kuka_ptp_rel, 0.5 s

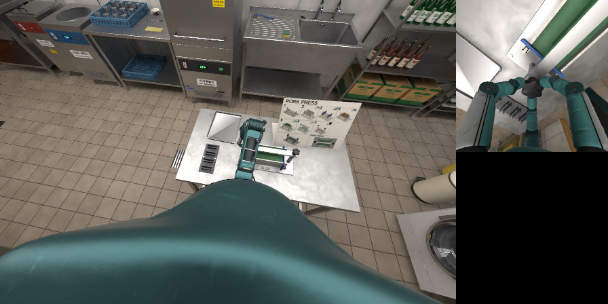R joints 4 20 90 10 -72 166, 558 -14 144, 0 0 -100, -98 -18 0, 31, tips 0 -22 152, 21 12 152, -21 12 152. Torso joints 838. Base. Camera 95 10 865, 47 8 -88, 17 -99 0

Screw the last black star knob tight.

PTP_REL {A1 0.07, A2 0.06, A3 -0.11, A4 0.07, A5 0.02, A6 -0.07}
GRIP(47.6)
SET_thumb({thumb_x 0.0, thumb_y -17.4, thumb_z 3.2})
SET_index({index_x 18.6, index_y 10.5, index_z 4.2})
SET_middle({middle_x -18.3, middle_y 10.5, middle_z 4.8})
